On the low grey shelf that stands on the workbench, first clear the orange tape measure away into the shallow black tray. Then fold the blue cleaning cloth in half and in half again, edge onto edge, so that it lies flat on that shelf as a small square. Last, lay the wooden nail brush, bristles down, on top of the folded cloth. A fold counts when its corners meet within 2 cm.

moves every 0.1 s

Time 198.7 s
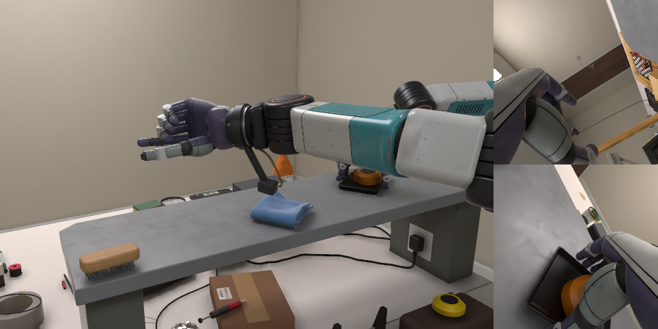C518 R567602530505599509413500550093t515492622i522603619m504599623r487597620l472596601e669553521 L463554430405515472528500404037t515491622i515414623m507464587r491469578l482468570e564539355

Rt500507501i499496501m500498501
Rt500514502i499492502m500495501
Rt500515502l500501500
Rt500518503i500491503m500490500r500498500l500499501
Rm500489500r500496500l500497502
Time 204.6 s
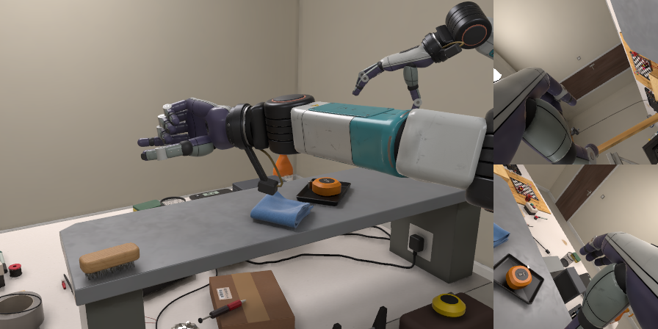C518 R577552520476596512411473537093t516482617i521611614m504613618r487613615l472609593e683548520 L463554430405515472528500404037t515491622i515414623m507464587r491469578l482468570e564539355

R534472506501499506500
R526479505500499504500
R517486503500499503500
R508493501
hold
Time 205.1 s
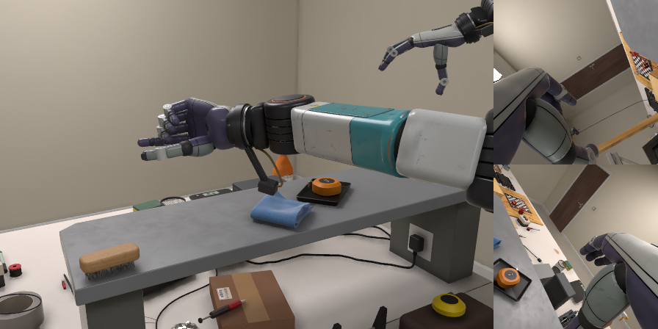C518 R589542522468594513413466535093t516482617i521611614m504613618r487613615l472609593e692552519 L463554430405515472528500404037t515491622i515414623m507464587r491469578l482468570e564539355

hold
hold
hold
hold
R501499499
R501499498
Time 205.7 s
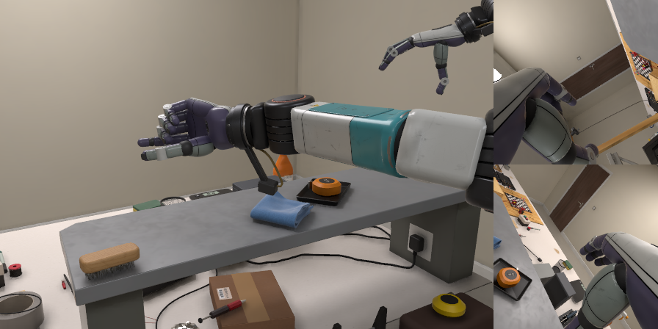C518 R589542522469594513413466536093t516482617i521611614m504613618r487613615l472609593e692551519 L463554430405515472528500404037t515491622i515414623m507464587r491469578l482468570e564539355

hold
hold
hold
R500502500 L500502500
R500508500e501508500 L500508500e496519497
R500516500e499517500 L500516500e494535495
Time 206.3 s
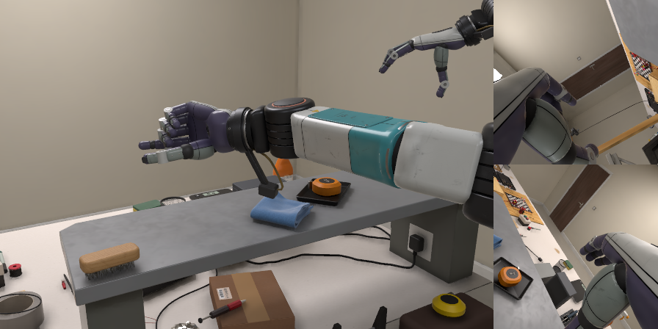C518 R589544522468594513413466536093t516482617i521611614m504613618r487613615l472609593e692553519 L463556430405516472528500404037t515491622i515414623m507464587r491469578l482468570e563542354

R499522500e499523500 L499524499e494543495
R499526500e501524500 L499526500e494544497
R501526500e502523500 L500526500e495541498
R501522499e501521500 L501522500e496535498
R500518499e499519500 L500518499e497529498
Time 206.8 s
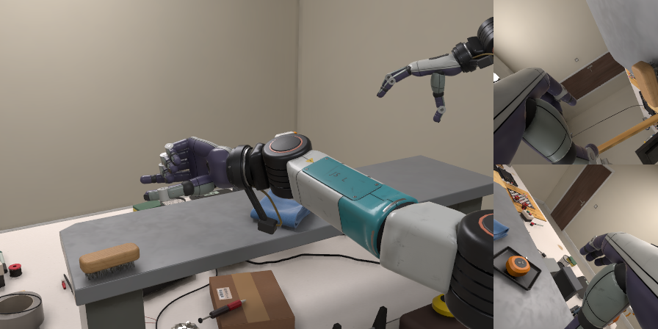C518 R588558521469594513413466535093t516482617i521611614m504613618r487613615l472609593e693565519 L463570430405516472528500404037t515491622i515414623m507464587r491469578l482468570e560564353

R500518500e499519500 L500518499e497528499
R501518500e500519500 L500519500e497529499
R501516500e499518500 L501516500e497527500
R500516500e499517500 L501515500e497526500
R500515499e499517500 L500515500e497526500
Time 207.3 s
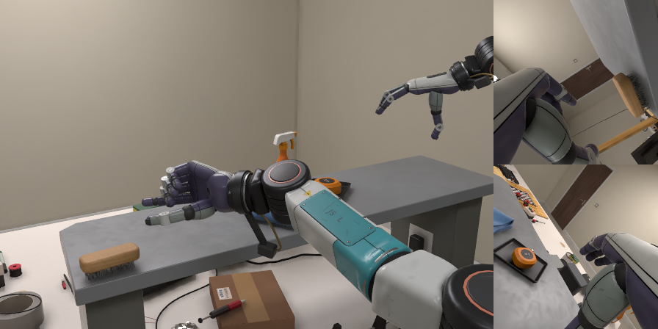C518 R588567522469594513413466536093t516482617i521611614m504613618r487613615l472609593e693575519 L463580430405516472528500404037t515491622i515414623m507464587r491469578l482468570e559579352

R501517499e500517500 L500516500e497528501
R501516500e500517500 L501516500e497530501
R501511500e498516501 L502510500e497528502
Re497510501 Le498521503
Re500503500
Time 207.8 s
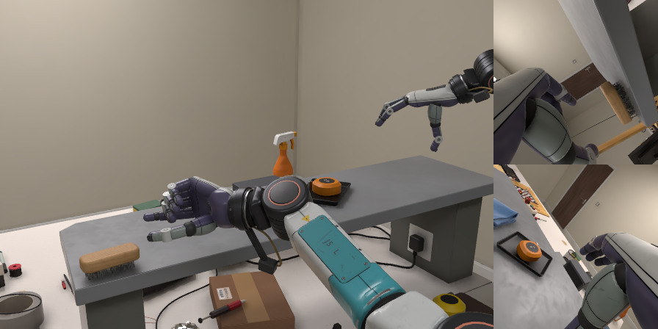C518 R588573522469594513413466536093t516482617i521611614m504613618r487613615l472609593e692584520 L463585430405516472528500404037t515491622i515414623m507464587r491469578l482468570e558594353

R501499499e501499499
Re502499499
hold
L499501500
L493506502
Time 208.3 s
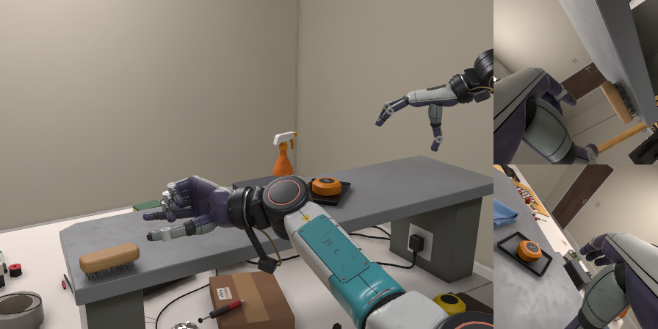C518 R589573521469594513413466536093t516482617i521611614m504613618r487613615l472609593e692583519 L462585430405515472528500404037t515491622i515414623m507464587r491469578l482468570e558594354

L486511506
L479517510
L475520512499500501500
L480520510
L486519507
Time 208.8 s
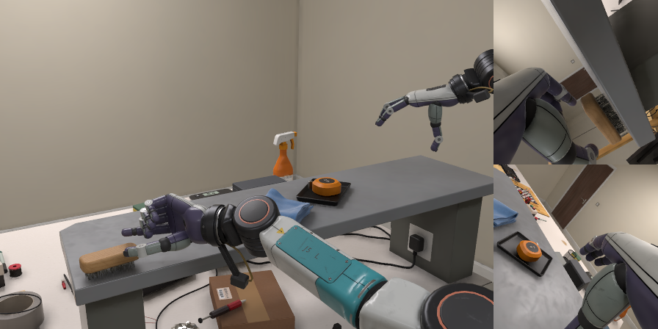C518 R589573522469594513413466536093t516482617i521611614m504613618r487613615l472609593e692583519 L451595435405515472529499404037t515491622i515414623m507464587r491469578l482468570e561594367

L492518503
L497516501
L499510500
L500504500
hold
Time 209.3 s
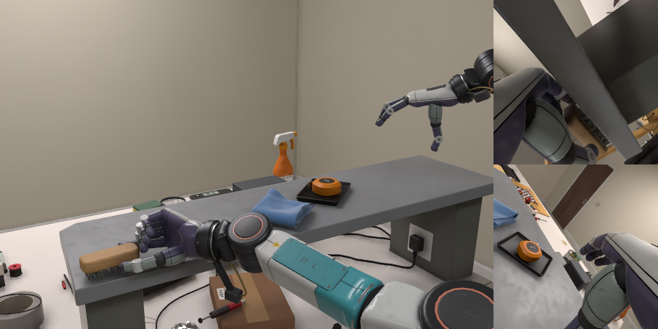C518 R589573521469594513413466536093t516482617i521611614m504613618r487613615l472609593e692583519 L450601436405515472528500404037t515491622i515414623m507464587r491469578l482468570e562595372

hold
L500498499t500499500i500502500
L500497499t500495500i500506500
Li500505500
Lt500497500i500506500
Li500507500
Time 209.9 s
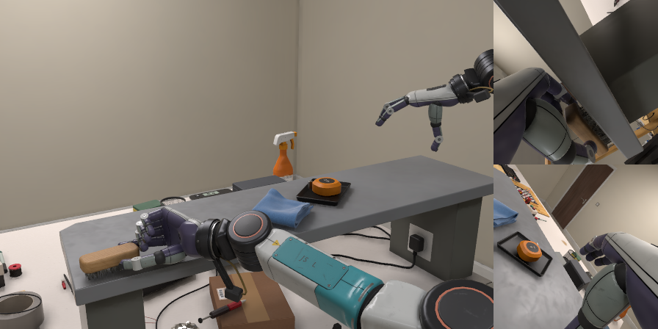C518 R589573522469594513413466536093t516482617i521611614m504613618r487613615l472609593e692583519 L450601436405515472528500404030t515486622i515420623m507464587r491469578l482468570e562595372

Lt500499500
Lt500498500i500506500
Lt500497500
Lt500496500i500503500
Lt500496500i500503500
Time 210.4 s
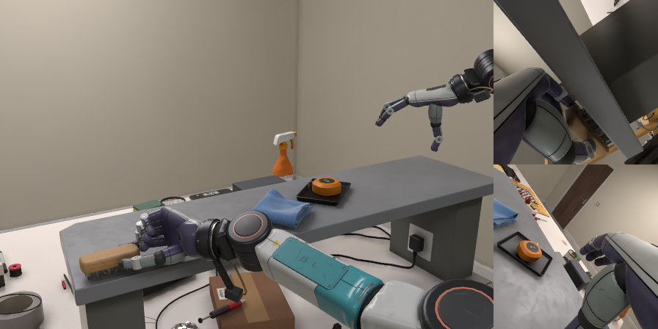C518 R589573522469594513413466536093t516482617i521611614m504613618r487613615l472609593e692583519 L450601436405515472528500404023t515483622i515428623m507464587r491469578l482468570e562595372

Lt500496500i500503500
Lt500496500i500503500
Lt500499500i499500500
L501498500t501490498i501509499m500501499r500500498l501500499
L503494499t502480495i503519496m500502496r500501496l501501497
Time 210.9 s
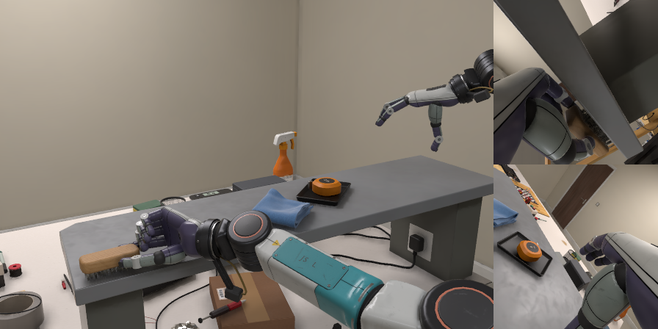C518 R589573522469594513413466536093t516482617i521611614m504613618r487613615l472609593e692583519 L450601436405515472528500404018t515480622i515430623m507464587r491469578l482468570e562595372

L505487497t502473491i504527492l502501496
L507482495m500502496r500501496l502501496
L509479496t502472490i503525492m500502496r500501496l502500496
L508481497i504525493m500502496r500501496l501501496
L506484498m500501496r500501496l501501496
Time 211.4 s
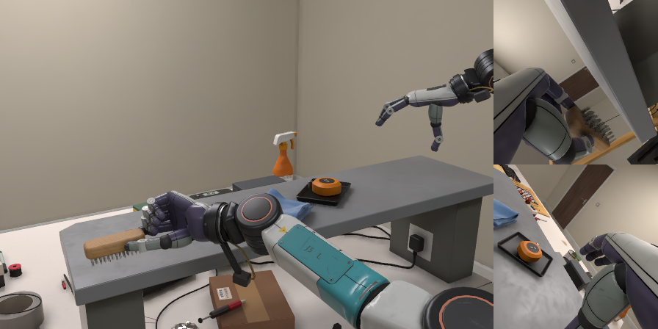C518 R589573521469594513413466535093t516482617i521611614m504613618r487613615l472609593e692583519 L453592434405515472528500404013t515478622i515433623m507467580r491470573l483469564e560594365

L504489499t502473491m500501496r500501496l501501496
Li504526492m500501496r500501496l501500497
Lm500501496r500501496
Lm500501496r500501496l500499499
R500499499
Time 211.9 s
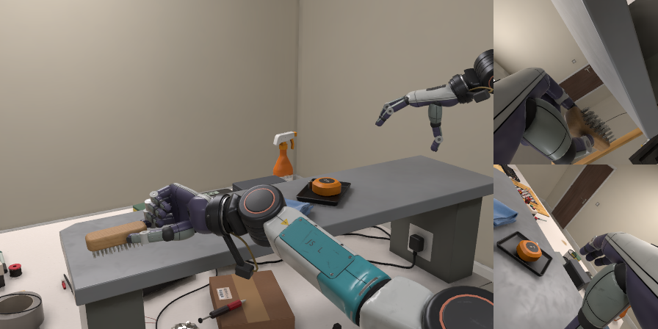C518 R589573522469594513413466536093t516482617i521611614m504613618r487613615l472609593e692583519 L454589434405515472528500404013t515478622i515433623m507468574r492472568l484470559e560593364

Lm500500497r500500496l500499499
L505497502
L514493510500501501500
L525489519500502501500m500499498r500499498
L534486525500502501500e500498500
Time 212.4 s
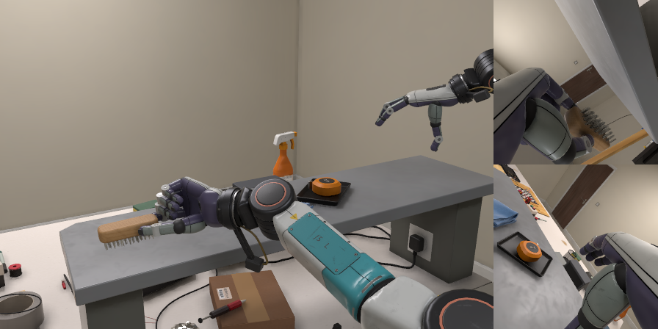C518 R589573521469594513413466536093t516482617i521611614m504613618r487613615l472609593e692583519 L460587438405514473527500404013t515478622i515433623m507468571r492472565l483469557e560593364

L539486529500502502500
L541488531500503503500
L542491532500503502500
L543494532500503502500
L543496532500503502500
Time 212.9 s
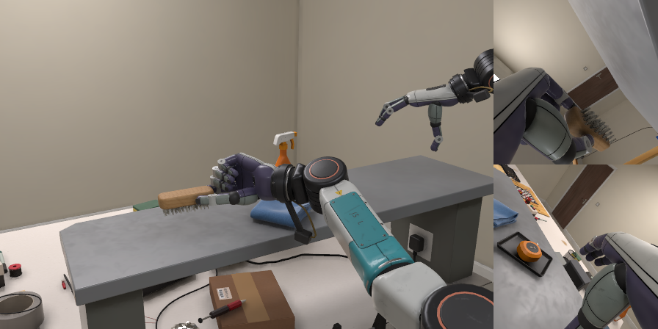C518 R589573521469594513413466536093t516482617i521611614m504613618r487613615l472609593e692583520 L482581455403510479522501402013t515478622i515433623m507467570r492471565l483469557e561594368

L543499532500503502500
L543500532500503503500e507501518
L543500533500503503500e507493518
L543500533500503502500e507483518
L543502532500503502500e508476519
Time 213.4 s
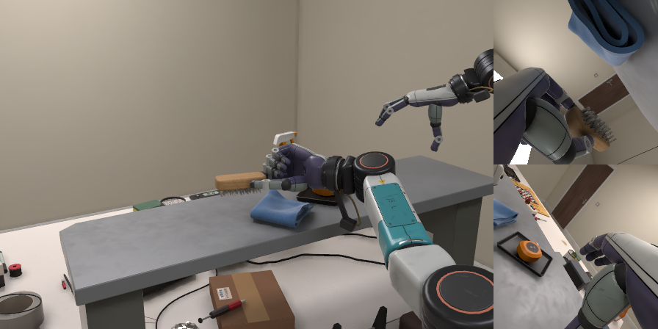C518 R589573522469594513413466536093t516482617i521611614m504613618r487613615l472609593e692583520 L506581474401505484516502401013t515478622i515433623m507467570r492471565l483469557e564592378

L540506530500503502500e509474519
L537512527e511483520
L530516523e512498520
L522514517e510505516
L514511510
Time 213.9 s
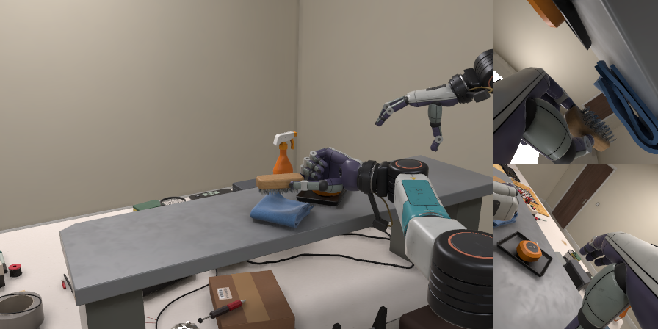C518 R589573522469594513413466536093t516482617i521611614m504613618r487613615l472609593e692583520 L524588488401504487513502401013t515478622i515433623m507467570r492471565l483469557e570586388

hold
hold
hold
hold
hold
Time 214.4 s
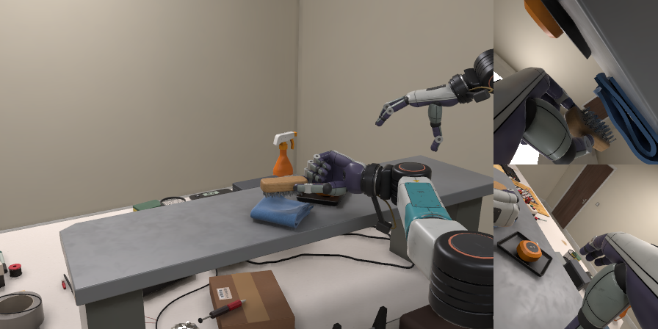C518 R589573522469594513413466536093t516482617i521611614m504613618r487613615l472609593e692584519 L525589489401504487513502401013t515478622i515433623m507467570r492471565l483469557e571587389

hold
hold
R499500499
L499499498
hold
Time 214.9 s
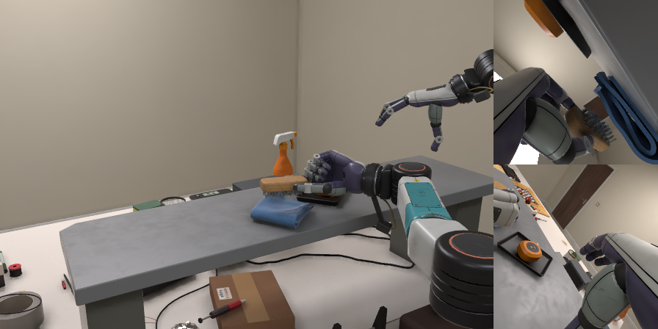C518 R589573521469594513413466535093t516482617i521611614m504613618r487613615l472609593e692584520 L525589488401504487513502401013t515478622i515433623m507467570r492471565l483469557e571587389

hold
R502499500 L502506500
L502514500
L501517500
L500515500
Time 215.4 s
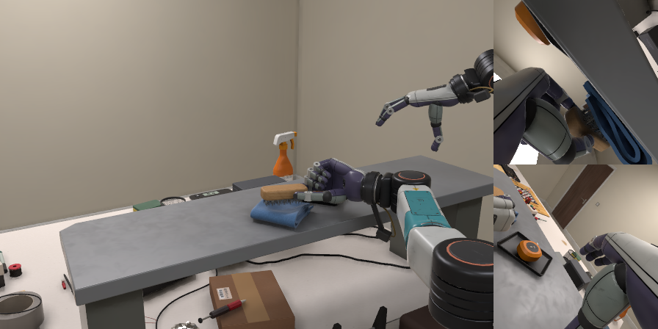C518 R589573522469594513413466536093t516482617i521611614m504613618r487613615l472609593e692584519 L525594488401504487513502401013t515478622i515433623m507467570r492471565l483469557e571590389

L500509500
hold
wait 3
L501500500
hold
hold
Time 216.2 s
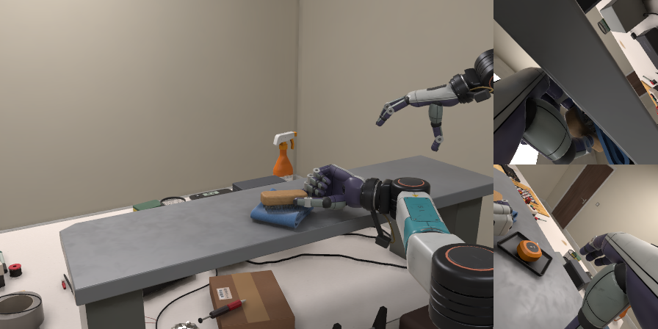C518 R589573522469594513413466536093t516482617i521611614m504613618r487613615l472609593e692584519 L525596489401504487513502401013t515478622i515433623m507467570r492471565l483469557e571591389

hold
Lt500486496i502513497
Lt500501500i500501500r500500501
Li500499500r500500501
Lr500500499
Lt501500500r500500499
